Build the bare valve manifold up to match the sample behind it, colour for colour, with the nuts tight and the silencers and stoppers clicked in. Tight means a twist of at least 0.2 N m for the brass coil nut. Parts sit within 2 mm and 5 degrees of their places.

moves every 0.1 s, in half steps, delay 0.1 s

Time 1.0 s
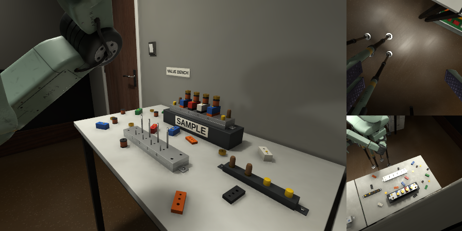C519 R465509272500600500590500456120e456491350

hold
R500494500
R500480500e500482500
R500466500e500464500
R499460499e501456501
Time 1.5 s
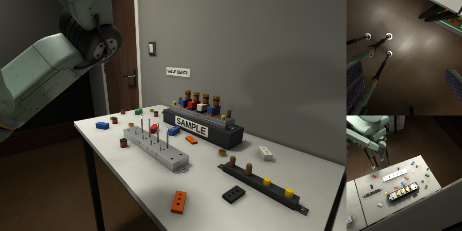C519 R465505272500600500590500456120e456487350

R500466500e501464501
R500480500e501478501
hold
hold
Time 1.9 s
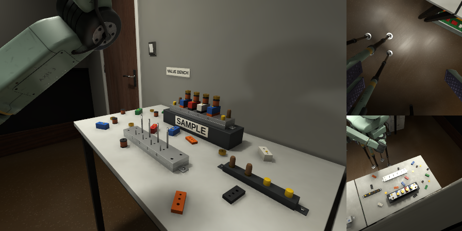C519 R465500272500600500590500456120e456482350

hold
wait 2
B504502495
B515505483
B529510467
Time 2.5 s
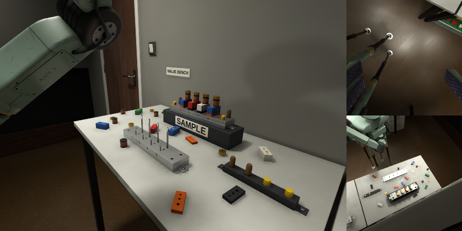C519 R465500271500600500589500455120e458482351

B542514453
B552516442
B557517436
B560518433
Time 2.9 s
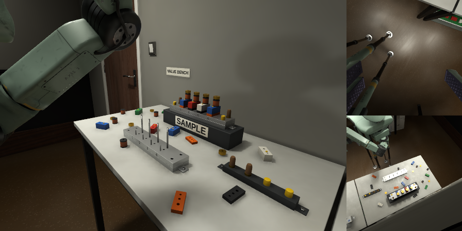C519 R467500276500600500582500443120e473482356

B558518434
B554516439
B546514447
B534511461
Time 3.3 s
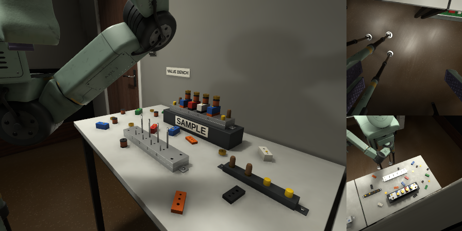C519 R472500282500600500570500428120e492482359

B522508474
hold
hold
hold
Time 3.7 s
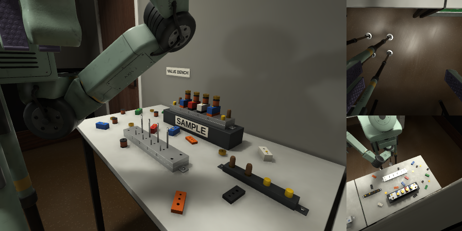C519 R474500283500600500565500424120e496482359

hold
hold
hold
hold
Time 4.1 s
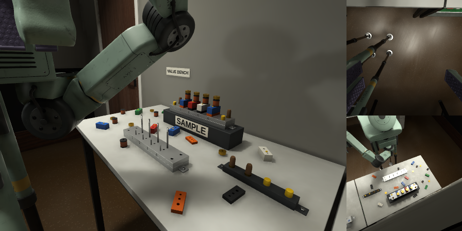C519 R473500283500600500565500424120e496482359

E503499
E520496
E547491
E571486
E577485
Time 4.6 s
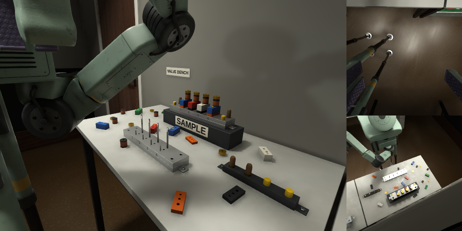C519 R474500283500600500565500424120e496482359

E559488
hold
hold
hold
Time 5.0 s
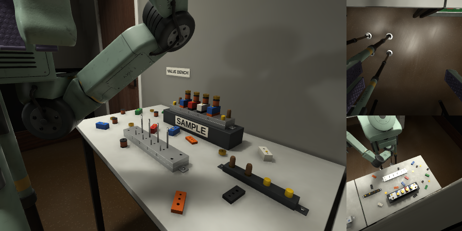C519 R474500283500600500565500424120e496482359

hold
hold
hold
R516504516500500500460
R532510534500500500460e507510542
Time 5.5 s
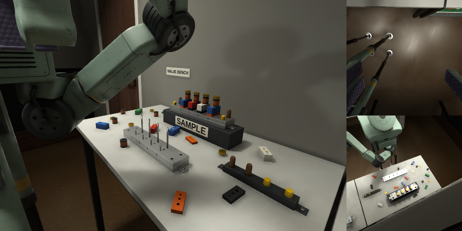C519 R474500284500600500565500424119e497483360

R549516557500500500460e505514569
R556518573500500500460e501518587
R561520590500500500460e494522601
R562522604500500500460e482522612
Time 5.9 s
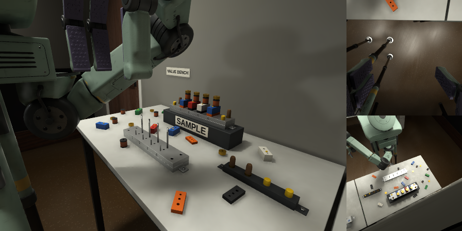C519 R486504299500600499565499424088e497486378

R559526614502500501460e471524619
R551528620503500500465e460524620
R538526623e448524618
R529524625e437524614
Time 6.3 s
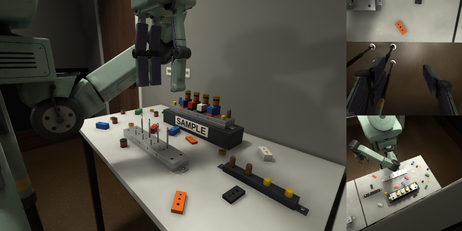C519 R496510324500600499565499424051e488492403

R518526629e424526611
R509530627e414526603
R496532627e402528598
R485532628e390528591
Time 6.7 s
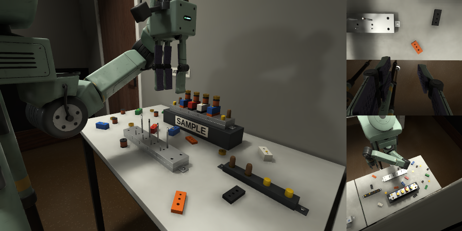C519 R498516351501600500565499424044e470498425

R473530626e379528579
R466528620e371526567
R452530617e362526557
R443530609e354526545
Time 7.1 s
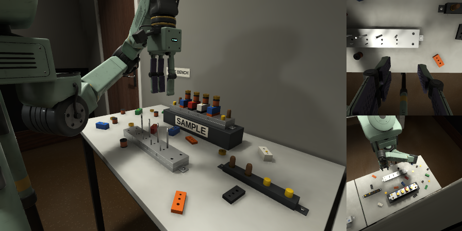C519 R490522377501600500565499424044e442505440

R446526587e366514524
R453522565e380500507
R465516542e406486494
R477510525e432484491
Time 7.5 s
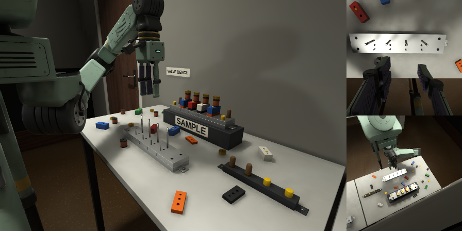C519 R480527391501600500565499424044e417506442

R484506516e454484490
R490502509e468488492
Re484490494
hold
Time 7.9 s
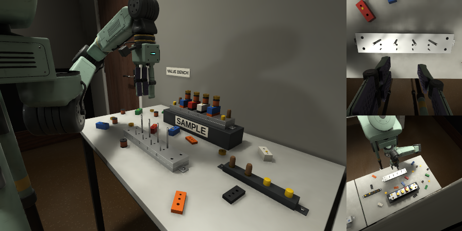C519 R477528393500600500565500424044e410504441

R500500500
hold
R503502500500498500496
R519514503500486500500e491482492
R538528508500470500500e495472488
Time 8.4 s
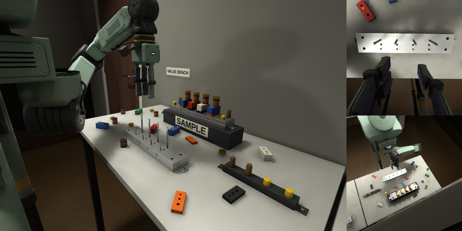C519 R478528393500600500566500425043e409502440

R558544517500452500500e509472489
R575558523500436500500
R586572528501426498500e543490502
R597584531500418497500e568522515
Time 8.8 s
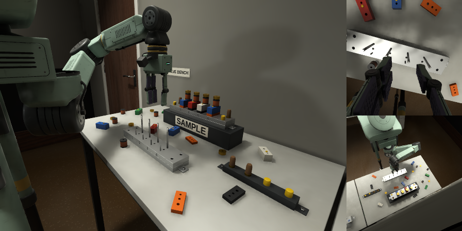C519 R491539397499600500589501455040e415497438

R602592530500414497500e580530517
R601594529501416498500e581544518
R592590524501424498500e575544513
R577582520500436497500e561532504
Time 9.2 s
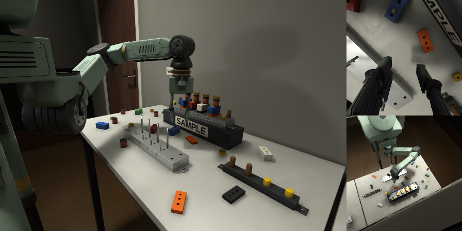C519 R511558404499600500599501513040e432505442

R555566515503454497500e540520502
R531550510503474497500e524516502
R515534504
R506520502500496497500
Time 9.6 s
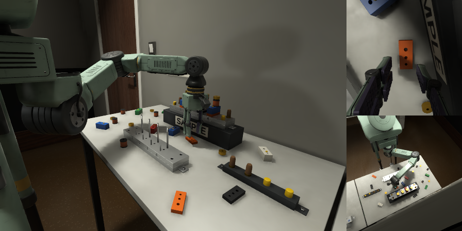C519 R521571407499600500591501540040e438509442

hold
R500502500
hold
hold
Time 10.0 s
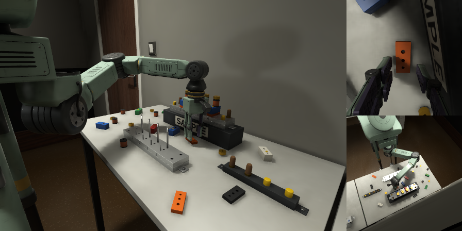C519 R521572407500600500591500541040e438509443

R496510502
R493522505
R495526503
R499520502
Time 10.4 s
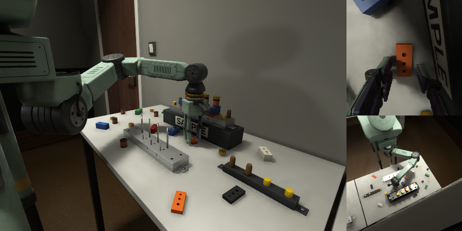C519 R521576407500600500591500541040e437511443

R500512500
hold
hold
R500500500500500500473
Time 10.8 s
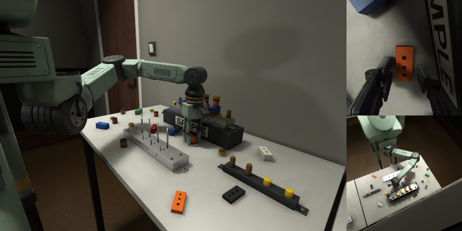C519 R521578407500600500591500541040e438512443

hold
hold
hold
hold
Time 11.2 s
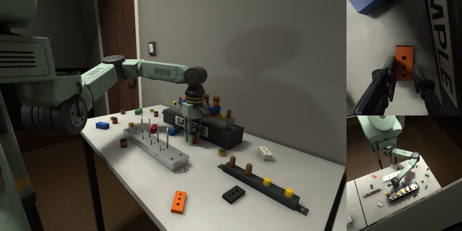C519 R521578407500600500591500541026e438512443

hold
hold
hold
hold
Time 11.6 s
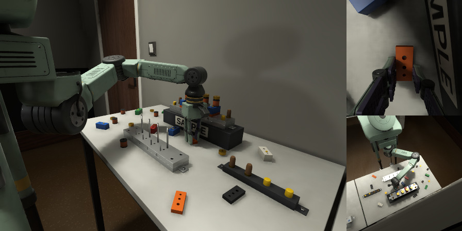C519 R521578407500600500591500541025e438512443

hold
R493478499500506500500
R482456500500512500500
R459438502500526500500
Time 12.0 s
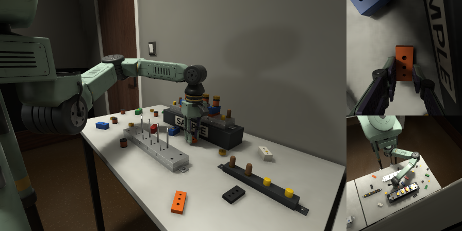C519 R519573407500600500593499537025e436510443

R435430503500542500500
R411428504502558501500
R392428504500570503500
R384432505500576503500
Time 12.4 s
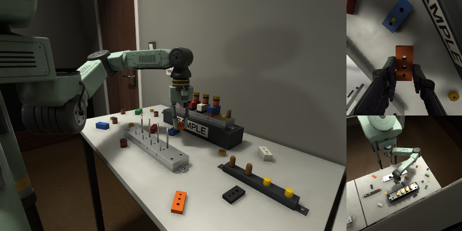C519 R502558408501600501600499499025e418508443

R378438505500580503500e392512489
R376444506499582504500e380500475
R374454504499582504500e370484457
R392474504500572503500e380484450
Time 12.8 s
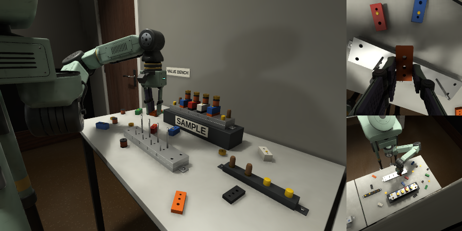C519 R476546409502600501583499444025e393508438

R418496502500556503500e406490453
R456516500499532504500e451500475
R482524500
R497522500
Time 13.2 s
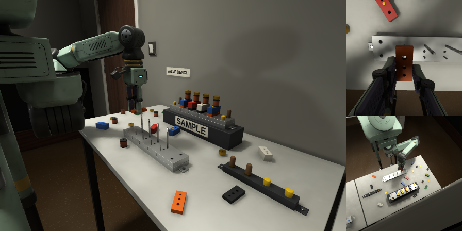C519 R464548409500600500565500424025e380508431

R499514502
R500506500
hold
hold
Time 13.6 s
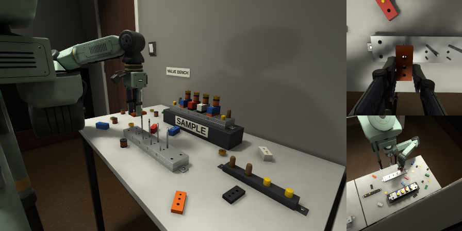C519 R464550409500600500565500424025e380509432

hold
R503510500
R503518500
R503514500
R500504500500502497500
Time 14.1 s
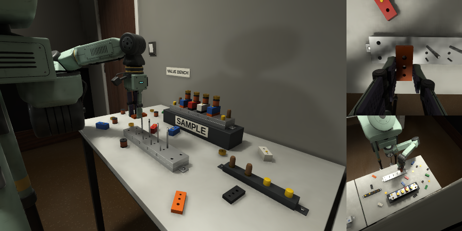C519 R465552409500600500565500424025e380510432

hold
hold
R502514501
R502528501
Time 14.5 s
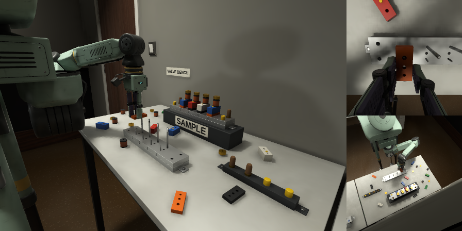C519 R465553409501600500565500424025e380512432

R502524501
hold
hold
R502504501495498506500
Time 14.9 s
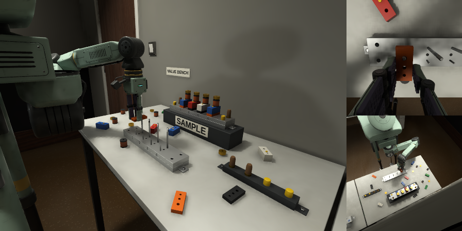C519 R465554409502600501565500424025e379512432

R502496501494498508500
R500502500
R500512500
R500514500
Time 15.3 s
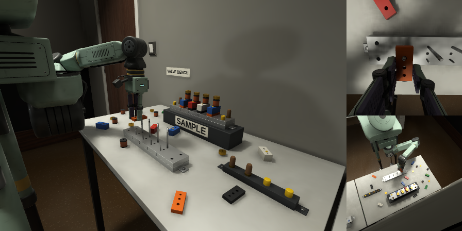C519 R465554409499600499565500424025e381512433

Re500496497
hold
hold
R500502500
